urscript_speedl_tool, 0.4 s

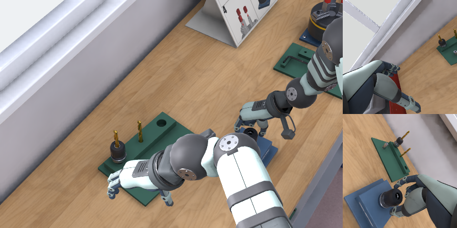R 180 1132 872, 0 100 0, -94 -1 35, 24, tips 2 13 105, 25 62 105, 5 37 56, -8 35 50. L -64 882 545, 0 100 0, 94 0 -35, 81, tips 13 10 103, 18 -89 104, 3 -89 105, -11 -90 102. Base. Camera 1229, -1 77 64, 100 1 0

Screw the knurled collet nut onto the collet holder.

speedl(in_tool([0.000, 0.000, 0.000, 0.00, 0.00, 0.00]), a=5) # right
rq_move(255) # right
set_thumb([0.022, 0.030, -0.001]) # right
set_index([-0.016, -0.031, -0.005]) # right
set_middle([0.000, 0.000, 0.005]) # right
set_ring([0.000, 0.001, 0.004]) # right
speedl(in_tool([0.000, 0.000, 0.000, 0.00, 0.00, 0.00]), a=5) # left
rq_move(0) # left
set_thumb([0.000, 0.000, 0.000]) # left
set_index([0.000, 0.000, 0.000]) # left
set_middle([0.000, 0.000, 0.000]) # left
set_ring([0.000, 0.000, 0.000]) # left
set_base([0.000, 0.000, 0.000])
